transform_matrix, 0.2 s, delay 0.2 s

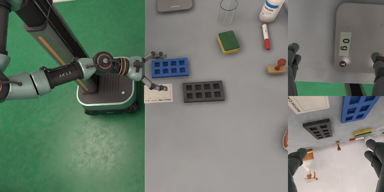R 484 -384 966, 83 11 -55, -2 99 17, 108, tips 0 -63 145, 12 62 147, -12 62 147. L 544 237 916, 0 0 -100, 0 -100 0, 126, tips 0 75 145, 12 -74 147, -12 -74 147. Camera 522 -800 1682, -14 41 -90, 99 0 -15
right matrix: -0.562 -0.020 0.827 0.484 0.127 0.986 0.110 -0.384 -0.818 0.167 -0.551 0.966; gripper: 0.108; thumb: 0.000 -0.063 0.145; index: 0.012 0.062 0.147; middle: -0.012 0.062 0.147
left matrix: 1.000 0.000 -0.002 0.544 0.000 -1.000 0.002 0.237 -0.002 -0.002 -1.000 0.916; gripper: 0.126; thumb: 0.000 0.075 0.145; index: 0.012 -0.074 0.147; middle: -0.012 -0.074 0.147

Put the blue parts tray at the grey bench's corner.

right matrix: -0.593 0.050 0.803 0.479 0.127 0.991 0.032 -0.358 -0.795 0.121 -0.595 0.966; gripper: 0.109; thumb: 0.000 -0.064 0.146
left matrix: 1.000 0.000 -0.001 0.545 0.000 -1.000 0.001 0.236 -0.001 -0.001 -1.000 0.916
